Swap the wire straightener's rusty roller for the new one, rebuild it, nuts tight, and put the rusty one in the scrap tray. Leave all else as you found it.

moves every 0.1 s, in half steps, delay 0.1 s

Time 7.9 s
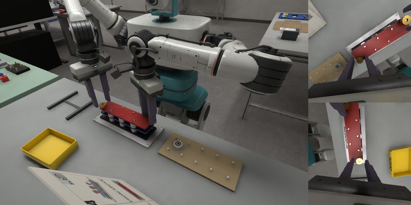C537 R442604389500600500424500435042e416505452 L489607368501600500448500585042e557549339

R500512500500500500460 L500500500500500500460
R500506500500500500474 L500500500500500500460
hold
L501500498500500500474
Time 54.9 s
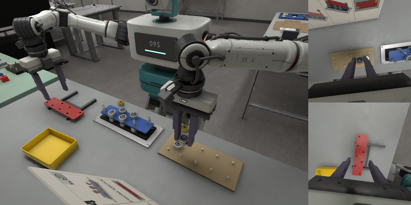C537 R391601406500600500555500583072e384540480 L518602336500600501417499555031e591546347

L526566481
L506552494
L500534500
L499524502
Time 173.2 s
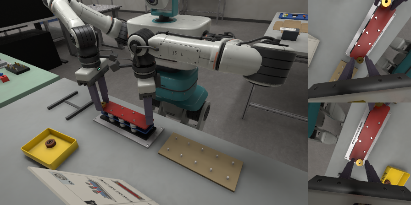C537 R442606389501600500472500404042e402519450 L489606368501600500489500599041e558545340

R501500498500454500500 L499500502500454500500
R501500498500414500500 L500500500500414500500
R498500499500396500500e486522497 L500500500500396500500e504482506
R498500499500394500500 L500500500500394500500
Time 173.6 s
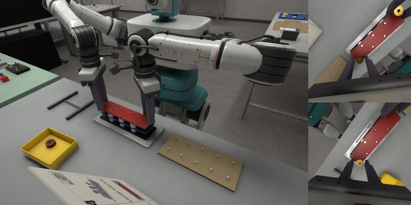C537 R443606389500600500515500401042e400523449 L489606368500600500448500585041e558543341

R500500500500392500500 L500500500500394500500e504480506
R500500500500392500500 L500500500501392498500
R500500500498394499500 L500500500500392500500e504478508
R499500502500394500500 L500500500500394500500
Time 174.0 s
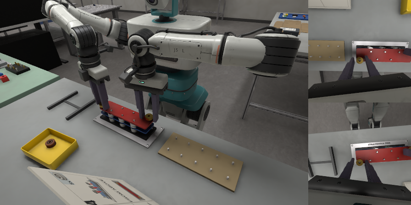C537 R442606389500600501576500435042e398527448 L489606368500600500405500531041e559540341

R499500502500392500500 L502500501500394500500
R501502498500392500500e491518495 L500500500500392500500e504478508
R500502500500392500500 L500500500500392500500
R502500501500392500500 L500498500501392498500e500474511
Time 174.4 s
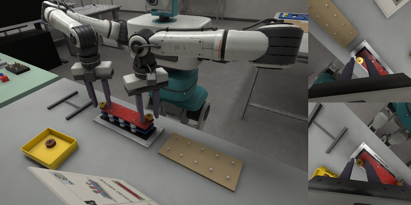C537 R442606389500600500598500520042e395533447 L489606368499600500417500444041e560534343

R500500500500394500500 L500500500501392498500
R500500500500394500500 L498500499500394500500
R498500499500394500500e494516498 L499500502500394500500e502474513
R500500500500392500500 L500500500500392500500
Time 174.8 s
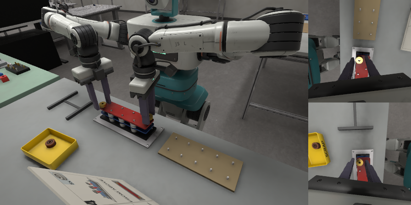C537 R442606389500600500562500579042e393537446 L488606368500600500474500403041e560531345

R500500500500392500500 L500500500500392500500
R500500500500392500500 L500500500500394500500e499472515
R500500500500394500500 L500500500501394498500
R500500500500394500500e498512495 L499500502500392500500e498470518
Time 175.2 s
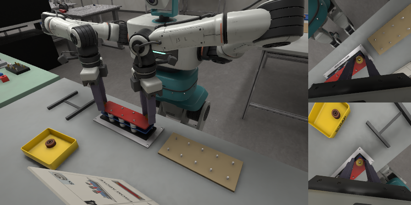C537 R442606389500600500485500599042e392541445 L489606368499600499552500415041e560524348

R500500500500392500500 L500500500500392500500
R500500500500392500500 L502498501500394500500e496470522
R500500500500392500500 L500500500500394500500
R500500500499394502500 L500500500500392500500e493468525
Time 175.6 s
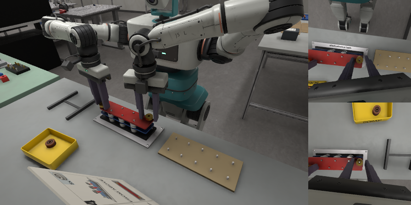C537 R442606389501600500418501557042e391544445 L489606368500600499598500479041e559518352

R501500498499394502500 L500500500502392501500
R502502501500400500500e499508496 L500498500500400500500e493470527
R500502500500438500500 L500500500500438500500
R500500500500478500500 L498500499500478500500
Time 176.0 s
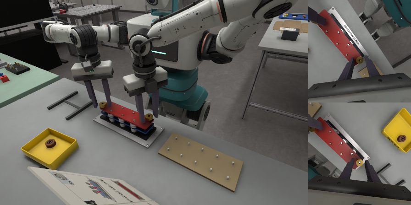C537 R443606389501600500403501477042e391548444 L489606368500600499580500560041e557511359

hold
R500500500500500500460 L500500500500502500460
R499500502500500500460 L502500501500502500460
R500500500500500500460 L500500500500500500460
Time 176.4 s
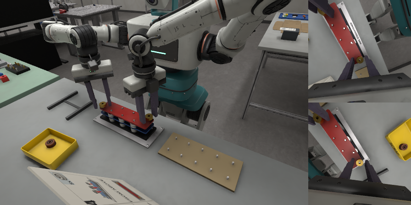C537 R442606389501600500404500473042e391548444 L488606368500600500578500563041e557511358

L500500500500500500471
hold
R500500500500500500472
hold
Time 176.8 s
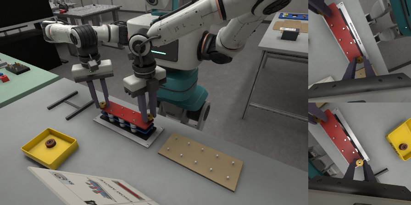C537 R442606389500600500404500473027e391548444 L489606368500600500578500563026e557511358

hold
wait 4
R500500500500546500500 L498500499500546500500
R500500500500590500500 L498500499499590502500e508526477
R500500500500606500500 L498500499499606502500
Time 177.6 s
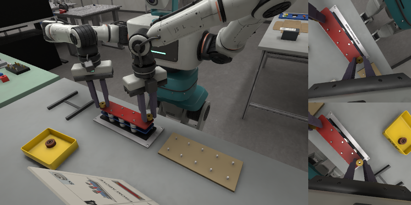C537 R442606389500600500400500506027e391547444 L489606368500600499594500534026e558513356

R500500500500606500500 L498500499500608500500e507530475
R500500500500608500500 L498500499502608501500
R500500500500608500500e503480503 L498500499501606503500e507530479
R500500500500608500500 L498500499499606502500
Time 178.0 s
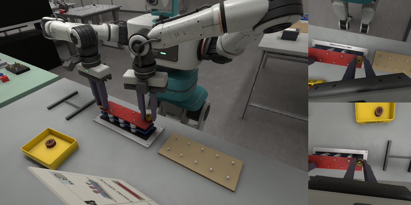C537 R442606389500600500428500569027e392545445 L489606368500600500593500464026e559519352

R500500500500608500500 L498500499499608502500
R500500500500606500500e505480504 L498500499501608503500e504528482
R500500500500606500500 L498500499500608500500
R500500500500608500500 L500500500499608502500
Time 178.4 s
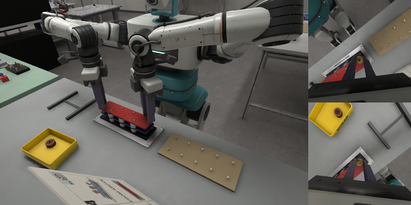C537 R442606389500600500510500599027e393539445 L489606368500600500529500404026e560526347

R500500500500608500500 L500500500501606503500e504526489
R500500500500608500500e506478506 L500500500502606501500
R500500500500608500500 L500500500500608500500
R500500500500608500500 L500500500500608500500e498524489
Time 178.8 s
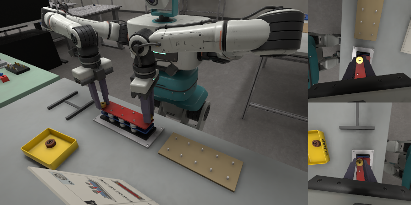C537 R442606389500600500573500569027e394536446 L489606368500600500460500408026e560530345

R500500500500608500500 L500500500502608501500
R500500500500606500500 L501500498500608500500e499520491
R500500500500606500500 L501500498500606500500
R500500500500608500500e511474506 L501500498500606500500e498518493
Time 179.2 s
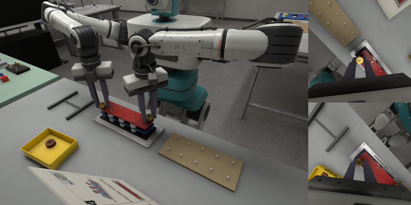C537 R442606389500600500600500495027e395532447 L489606368500600500406500466026e560536343

R500500500500608500500 L501500498500608500500
R500500500500608500500 L501500498500608500500e498518495
R500500500500608500500 L501500498500608500500
R500500500500608500500e514472507 L501500498500608500500e498516495
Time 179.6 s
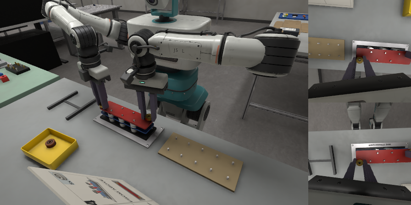C537 R443606389500600500557500418027e398526448 L489606368501600500416500554026e558541341

R500500500500606500500 L501500498500608500500
R500500500500606500500 L501500498500606500500
R500500500500600500515 L501500498500600500515e499514496
R500500500500564500500 L501500498502562501500
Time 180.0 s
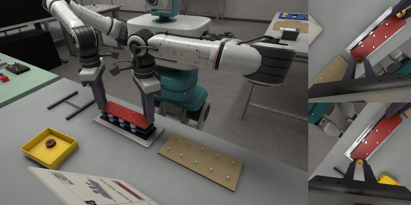C537 R443606389501600500482500402027e402520449 L489606368501600500479501598026e557545340

L501500498502522501500
hold
hold
R500500500
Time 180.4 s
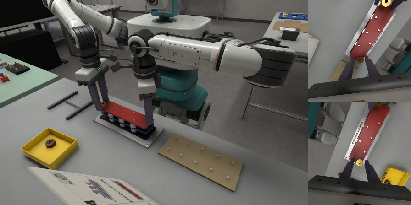C537 R443606389501600500472500404042e402519450 L489606368501600500489500599041e558545340

R500500500500492500500 L500500500500492500500
R500500500500456500500 L500500500498456499500
R500500500500416500500 L500500500498416499500e503484503
R498500499499396502500 L499500502500396500500
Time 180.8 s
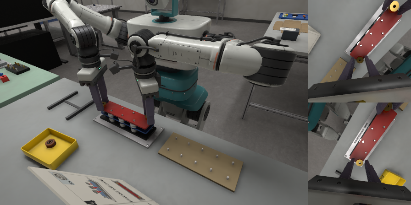C537 R443606389501600500504500400042e400522449 L489606368501600500457500590041e558544340

R498500499500392500500 L500500500500392500500e504482506
R500502500500392500500e489522496 L500500500500392500500
R500500500500392500500 L500500500500392500500
R502500501500392500500 L500500500500392500500e502480507
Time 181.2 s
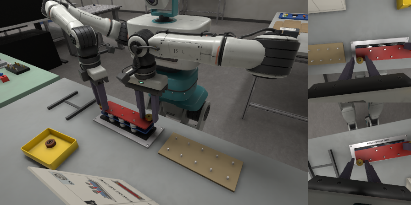C537 R443606389500600500576500435042e397527448 L489606368500600500405500531041e559540341

R500500500500394500500 L500500500501394498500
R497500501500394500500 L497500501500394500500
R500500500500392500500 L500500500500392500500e504478508
R500502500500392500500 L500500500500392500500
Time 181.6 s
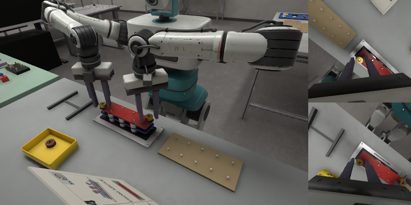C537 R442606389500600500600500500042e395532447 L489607368500600500408500462041e559537342

R500500500500394500500e494516498 L500500500500392500500e500476511
R500500500500394500500 L500500500501394498500
R500500500500392500500 L500498500501394498500
R500500500500392500500 L500500500500392500500e500474513
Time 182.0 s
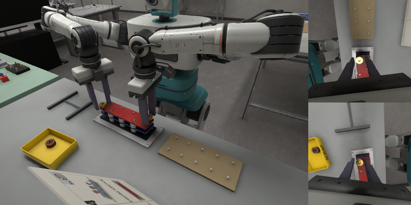C537 R442606389500600500561500579042e393537446 L489606368500600500474500404041e560531345

R500500500500394500500 L500500500500392500500
R500500500500394500500e497514497 L500500500500394500500e499472515
R500502500500392500500 L500500500500394500500
R500500500500392500500 L500500500500392500500
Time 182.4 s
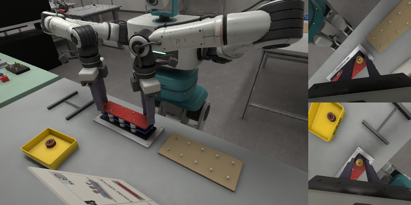C537 R442606389500600499485501599042e392541446 L489607368499600499552500414041e560525348

R500500500502392501500 L500500500500392500500e498472518
R501500498500394500500 L500500500501392498500
R500500500500394500500e499510497 L500498500500392500500e495468520
R500500500500392500500 L500500500500394500500
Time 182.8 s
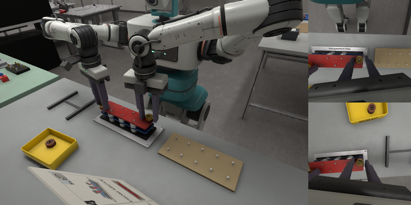C537 R442606389500600500418501558042e392545445 L489606368500600499598500479041e559519352

R500500500499392502500 L502500501500394500500e496468524
R500500500499392502500 L500500500500392500500
R502500501500400500500 L499498502500400500500
R500500500500438500500 L498500499500438500500e496480518
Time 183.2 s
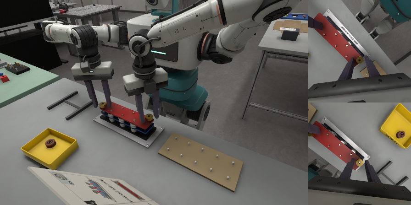C537 R442606389500600500402500482042e391548444 L489606368500600499584500555041e558512357

R500500500500478500500
R500500500 L500500500
R500500500500500500460 L502498501500500500460
R500500500500502500460 L500500500500500500460
